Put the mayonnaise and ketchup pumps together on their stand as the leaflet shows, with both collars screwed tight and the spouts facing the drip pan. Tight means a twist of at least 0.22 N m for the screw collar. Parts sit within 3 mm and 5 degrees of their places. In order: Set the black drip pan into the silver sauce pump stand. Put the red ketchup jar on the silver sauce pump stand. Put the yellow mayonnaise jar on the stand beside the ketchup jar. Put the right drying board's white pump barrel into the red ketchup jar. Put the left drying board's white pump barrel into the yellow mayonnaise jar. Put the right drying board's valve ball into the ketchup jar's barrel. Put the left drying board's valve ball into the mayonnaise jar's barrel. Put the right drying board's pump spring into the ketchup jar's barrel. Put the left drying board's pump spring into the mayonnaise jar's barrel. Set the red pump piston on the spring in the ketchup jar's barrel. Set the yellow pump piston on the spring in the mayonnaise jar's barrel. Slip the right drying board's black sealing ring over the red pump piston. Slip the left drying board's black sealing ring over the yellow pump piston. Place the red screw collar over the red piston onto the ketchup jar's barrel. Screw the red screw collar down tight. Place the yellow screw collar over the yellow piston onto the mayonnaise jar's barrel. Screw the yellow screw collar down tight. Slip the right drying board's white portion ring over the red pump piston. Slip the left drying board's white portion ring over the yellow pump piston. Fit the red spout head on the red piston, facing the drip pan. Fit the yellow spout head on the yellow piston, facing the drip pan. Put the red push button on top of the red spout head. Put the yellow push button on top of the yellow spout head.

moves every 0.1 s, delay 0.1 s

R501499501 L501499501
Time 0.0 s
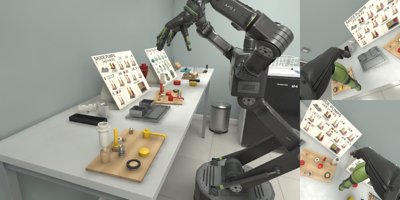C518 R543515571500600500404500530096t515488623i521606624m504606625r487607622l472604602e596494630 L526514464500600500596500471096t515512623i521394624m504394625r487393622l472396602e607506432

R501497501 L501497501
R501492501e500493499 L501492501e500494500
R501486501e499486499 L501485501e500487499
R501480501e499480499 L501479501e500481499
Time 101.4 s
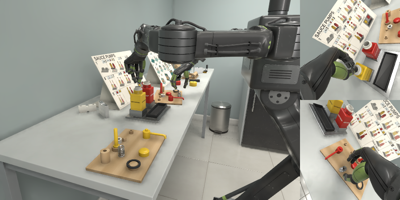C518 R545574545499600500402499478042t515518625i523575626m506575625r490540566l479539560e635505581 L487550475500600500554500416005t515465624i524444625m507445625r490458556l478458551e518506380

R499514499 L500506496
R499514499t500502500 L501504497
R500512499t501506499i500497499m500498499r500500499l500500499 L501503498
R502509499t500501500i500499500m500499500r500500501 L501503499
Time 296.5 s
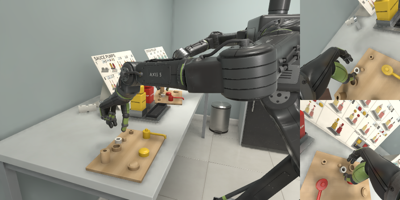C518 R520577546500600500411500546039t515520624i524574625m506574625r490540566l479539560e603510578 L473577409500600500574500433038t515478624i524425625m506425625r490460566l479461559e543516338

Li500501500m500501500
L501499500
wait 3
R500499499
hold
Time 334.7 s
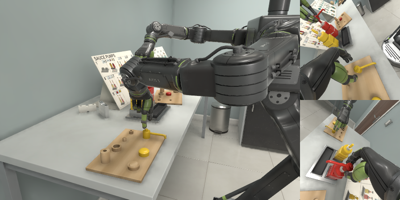C518 R497543501500600499453500412022t515526625i524563626m507563626r490540566l478539560e572502560 L497574418500600500484500401049t515485625i523421626m506421625r490460566l479461560e541519341

Rt500503499m500500498r500500497l501500498
Rt501504498
Rt501507498i499497499m500497499r500500497l501500497
Rt501506499r500500497l500500498
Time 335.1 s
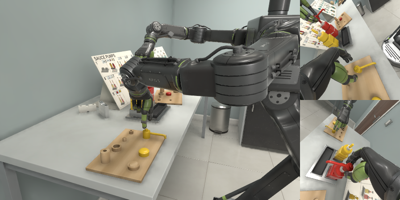C518 R497544502500600500453500412022t515527624i524564625m507564625r490540564l479539558e572502560 L497574418500600500484500401049t515485625i523421626m506421625r490460566l479461560e541519341

hold
Rr500501498l500501498
hold
R501499500500502500500
R501499500500504500500
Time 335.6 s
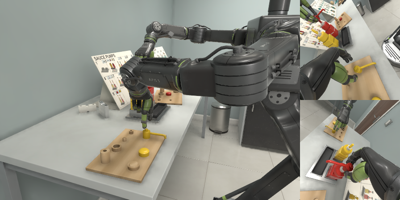C518 R497544502500600500453500412022t515527624i524564625m507563625r490541561l479540555e572502560 L497574418500600500484500401049t515485625i523421626m506421625r490460566l479461560e541519341

R502499501500505501500
R502499501500506501500
R501499500500506500500
R501499500500504500500
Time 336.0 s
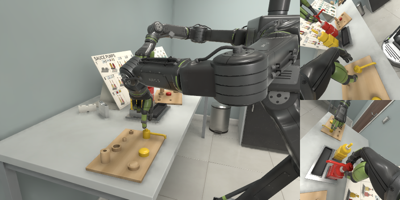C518 R497544502500600500446500416022t515527624i524564625m507563625r490541561l479540555e573501561 L497574418500600500484500401049t515485625i523421626m506421625r490460566l479461560e541519341

R501499500500502500500
hold
hold
L501504501
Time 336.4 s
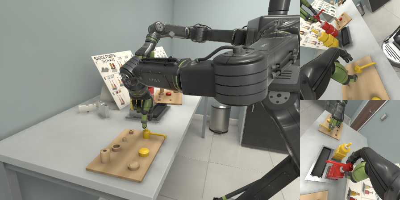C518 R497544501500600500443500418022t515527624i524564625m507563625r490541561l479540555e573501561 L497574418500600500484500401049t515485625i523421626m506421625r490460566l479461560e541519341

Rt500504500i500498500m500498500 L502510502t500499500i500501500m500501500
Rt500501500i500499500m500499500 L502515502
Rt500499500i500501500m500501500 L502515502
Rt500497500i500503500m500503500 L501514501
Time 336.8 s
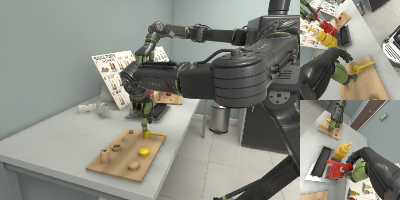C518 R497543501500600500443500418023t515526625i524564626m507564626r490541561l479540555e573501561 L497579419500600500484500401048t515485625i523422626m506422625r490460566l479461560e541521342

Rt500501500i500500499m500500499 L501513500
Rt500499500i500501500m500501500 L501512500
Rt500495500i500506500m500507500r500500502l500500502 L501510501
Rt500489499i500513500m500513500l500499502 L501505501
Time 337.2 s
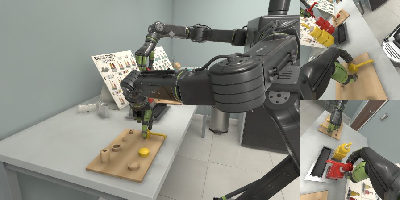C518 R497544501500600500443500418026t515525625i524566625m507565625r490541561l479540555e573501561 L497585419500600500484500401048t515485625i523422626m506422625r490460566l479461560e541523342

Rt500491500r500499503l500499503 L501501501
Rt500495500i500507500r500500502
Rr500500502l500500502
Rr500500502
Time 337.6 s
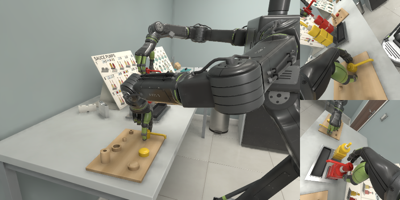C518 R497544501500600500443500418048t515515625i524578625m507578625r490540565l478539559e573501561 L497586419500600500484500401048t515485625i523422626m506422625r490460566l479461560e541523343

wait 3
L502498499t500496499i500503499m500502499
Lt500489498i500506499m500505499r500499498l500499498
Lt500495500m500505500r500499500l500499500
L501499500t500497500i500504500r500500501
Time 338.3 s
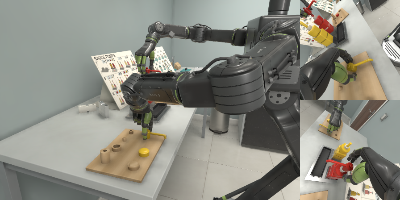C518 R497544501500600500443500418048t515515625i524578625m507578625r490540566l478539559e573501561 L497586419500600500484500401036t515477624i523427625m506426625r490459565l479461559e541523342

Lt500499501i500504501m500504501r500500501l500500501
Lt500497500m500505500
Lt500497500i500504500m500505500
Lt500496500i500506500m500505500
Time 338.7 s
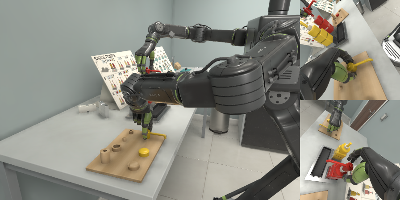C518 R497544501500600500443500418048t515515625i524578625m507578625r490540566l478539559e573501561 L497586419500600500484500401030t515476624i523431626m506431625r490459566l478460560e541523342

Lt500496500i500506500m500505500
Li500506500m500505500
Lt500501500i500501500m500505500
Lt500496499i500504499m500502499
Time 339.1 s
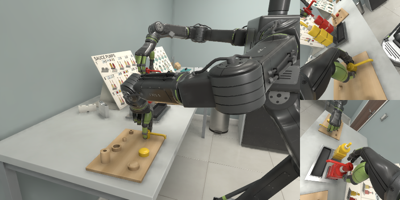C518 R497544501500600500443500418048t515515625i524578625m507578625r490540566l478539559e573501561 L497586419500600500484500401023t515474625i524436626m506436626r490459566l478461560e541523342

Lt501484496i499508497m500506497r500500498l501500498
Lt502474492i498513496m499510495r500500497
Lt502479494i498510497m500508497l501500497
Li498511497m500508497r500500497
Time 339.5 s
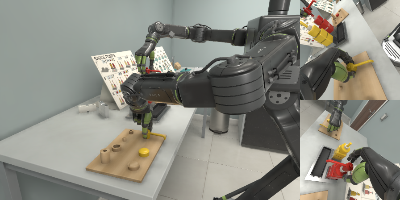C518 R497544501500600500443500418048t515515625i524578625m507578625r490540566l478539559e573501561 L497586419500600500484500401020t514472624i524437626m506437625r490459564l479460558e541523342

R502498500 Lr500500497l500500498
R502493501 L502493500l500500498
R501486501 L502487500r500500497l500500498
R501479500 L501482500
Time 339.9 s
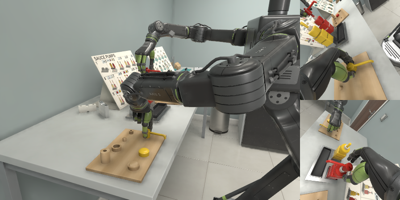C518 R497541502500600500443500418048t515515625i524578625m507578625r490540566l478539559e573500561 L498584418500600500484500401020t515472624i524437626m507436625r490460561l479460555e541522342

R503475501m499501500e500486498 L501481501r500500497l500499498
R507478508 L501480502
R512486518500499500500t500499500i500501500m500502500 L500479503e497492501
R519495528500498500500m500501500 L499476507t503481494r500499498l500499498e495491503
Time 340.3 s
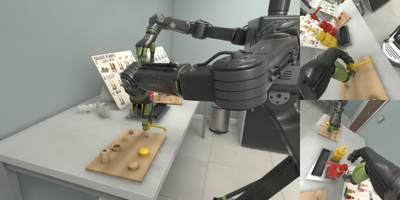C518 R499533505500600500444500417048t515515625i524578625m506579625r490540566l478539559e576496562 L497576419500600500484500401020t515472624i524437626m507436625r490460558l479459553e541519341

R524502536500498500500t500498500i500502500m500501500 L499472510e493492505
R526507539500498500500m500501500 L498469512
R526509540500498500500 L498467512500499500500r499499499
R525511540 L498467513
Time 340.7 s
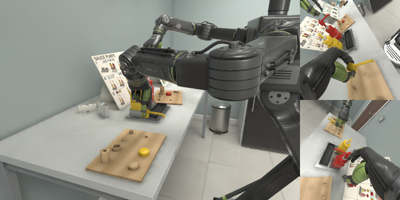C518 R509535521499600500446500416051t515514625i524580625m506580625r490540566l478539559e588499571 L496563423500600500485500401020t515472624i524437626m507436625r490459556l478459551e538516343

R524515540 L498468514
R523518538e528509513 L497468514499499500500
R523521538e528508511 L497469515
R524521539e529508510 L497471517
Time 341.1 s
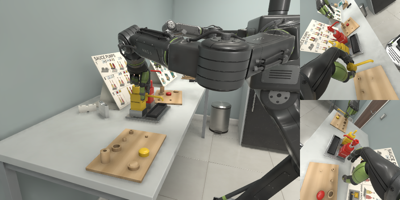C518 R519543537500600500446500416052t515513625i524580625m506580625r490540566l478539559e602503578 L494550430500600499486499401020t515472624i524437626m507436625r490458556l478459551e533512348

R524520539e527509508 L498474520500499500500
R521520535e523507506 L497475524
R518525530 L496480527
R513528520 L496485530e484491526
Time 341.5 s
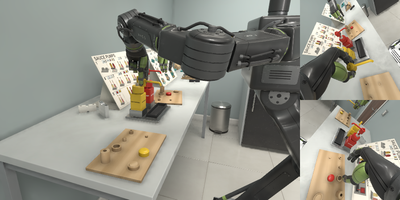C518 R527551551500600500446500416052t515513625i524580625m506580625r490540566l478539559e611506580 L493541438500600499487499401020t515472624i524437626m507436625r490458556l478459551e529510354

R508529510 L496490530
R503530503 L496493531
R501528500 L496494531
R501522498 L496494531
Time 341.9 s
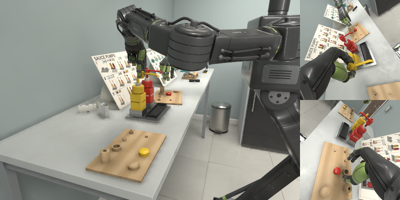C518 R529566556500600500446500416052t515513625i524580625m506580625r490540566l478539559e614511581 L491537454500600499487499401020t515472624i524437626m507436625r490458556l478459551e521507368

R501514499 L496494531
R501507499 L496495530
L496497528
L497500524t504481494i498512496r500499500e495497523
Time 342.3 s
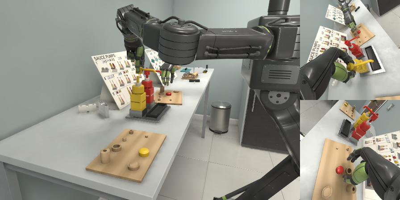C518 R530571556500600500446500416052t515513625i524580625m506580625r490540566l478539559e614512581 L489535466500600499487499401020t515472624i524437626m507436625r490458556l478459551e518506378

L499503519e496498519
L499504515e497499515
L500505511
L500502506
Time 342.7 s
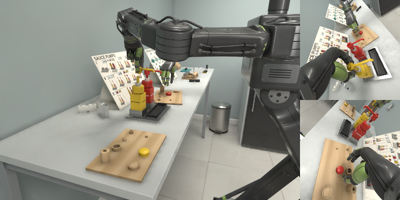C518 R530570556500600500446500416052t515513625i524580625m506580625r490540566l478539559e614512581 L488537475500600499487499401020t516472624i524437626m507437625r490457556l478459551e516505387

Lt502479494i498513496
hold
Lt502478493m499509497
hold
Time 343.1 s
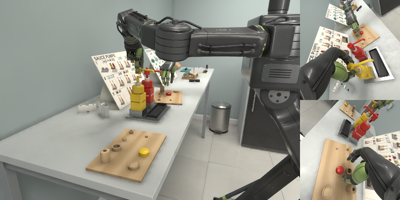C518 R530570556500600500446500416052t515513625i524580625m506580625r490540566l478539559e614512580 L488538475500600499487499401020t516472624i524437626m506437625r490457556l478459551e516505388

Li498514495m499509496
R500498498 L501499498
R500498497 L501499497
Lt503477492
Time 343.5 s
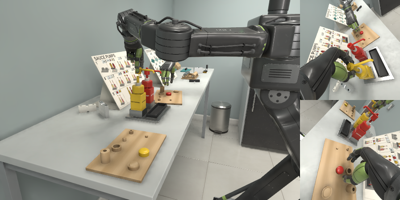C518 R529570555500600500446500416052t515513625i524580625m506580625r490540566l478539559e614512580 L488538475500600499487499401019t516472624i524437626m506437625r490457556l478459551e516505387

Lt503476491m500509496
Li498514495
Lt502475491m500510496
R500502499 Li497515495
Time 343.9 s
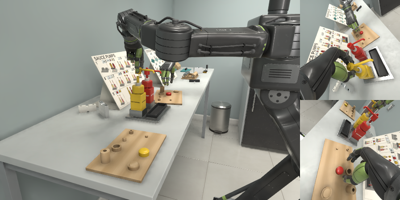C518 R529570555500600500446500416052t515513625i524580625m506580625r490540566l478539559e614512580 L488538475500600499487499401019t516471624i524437626m506437625r490457556l478459551e516505387

R500507498 L500500498500501500500t503474491
R501513498 L500501499t503474490i497516494
R501520499 L500501499500501499500t503473490m500511495
R501521499 L500501499500502499500
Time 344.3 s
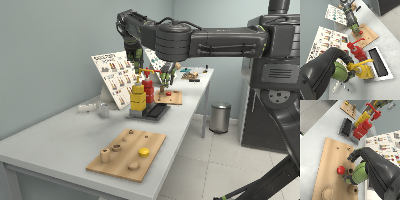C518 R529576555500600500447500416052t515513625i524580625m506580625r490540566l478539559e613514580 L487538475500600499485499401019t515471624i524437626m506437625r490457556l478459551e516505388

R501518499 L500501499500502499500
R501514499 L501501499500501499500
R501513499 L501501498499501499500
R501511499 L500501498499502499500
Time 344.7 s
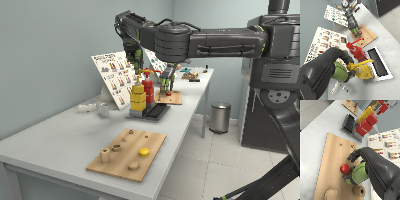C518 R529584555500600500446500416052t515513625i524580625m506580625r490540566l478539559e612516580 L487539475502600498483498401019t515471624i524437626m506437625r490457556l478459551e516506389

R501510499 L500501499
R500506499
hold
L501499498
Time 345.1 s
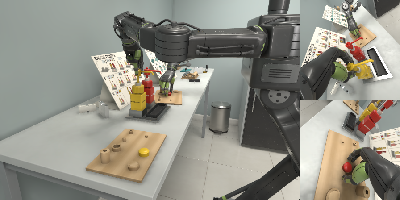C518 R529587555500600500446500416052t515513625i524580625m506580625r490540566l478539559e612518579 L487540475502600497482498402019t515471624i524437626m506437625r490457556l478459551e516506390

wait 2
R501499499 L501500499
L501501498500500499500
L501502498
L501501499
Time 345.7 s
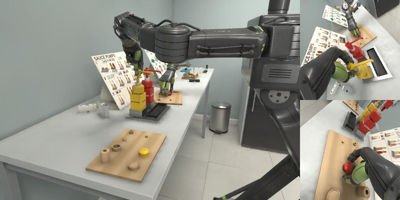C518 R529587555500600500446500416052t515513625i524580625m506580625r490540566l478539559e612518579 L487540475503600497482498402019t515471624i524437626m506437625r490457556l478459551e516507390

L501502499
L502502499
L502502499
L501503499
